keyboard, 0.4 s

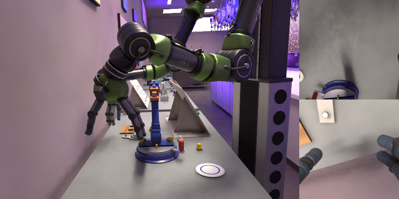R -191 304 1114, 0 100 0, -28 0 -96, 71, tips 0 -45 146, 12 44 146, -12 44 147. L -100 182 554, 0 100 0, -96 0 27, 126, tips 0 75 145, 12 -74 147, -12 -74 147. Base. Camera 415, -1 18 98, 100 4 0

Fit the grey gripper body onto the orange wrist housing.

R> w1 e1
